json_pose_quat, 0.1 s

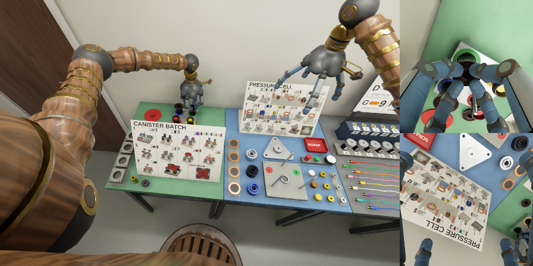R 750 -215 1236, 0 0 -100, 0 100 0, 195, tips 0 -110 179, 109 0 179, 0 109 179, -109 0 179. L 794 293 948, 0 0 -100, -8 -100 0, 21, tips 0 21 179, 21 0 179, 0 -20 179, -20 0 178. Base. Camera 108 23 1715, 54 18 -82, 31 -95 0
{"right": {"position": [0.750, -0.215, 1.236], "rotation": [0.001, 0.000, -1.000, 0.000], "gripper": 0.195, "thumb": [0.000, -0.110, 0.179], "index": [0.109, 0.000, 0.179], "middle": [0.000, 0.109, 0.179], "ring": [-0.109, 0.000, 0.179]}, "left": {"position": [0.794, 0.293, 0.948], "rotation": [0.002, -0.999, 0.041, 0.002], "gripper": 0.021, "thumb": [0.000, 0.021, 0.179], "index": [0.021, 0.000, 0.179], "middle": [0.000, -0.020, 0.179], "ring": [-0.020, 0.000, 0.178]}, "base": [0.000, 0.000, 0.000]}

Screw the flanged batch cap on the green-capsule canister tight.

{"left": {"position": [0.793, 0.293, 0.943], "rotation": [0.001, -1.000, 0.021, 0.003], "ring": [-0.020, 0.000, 0.179]}}
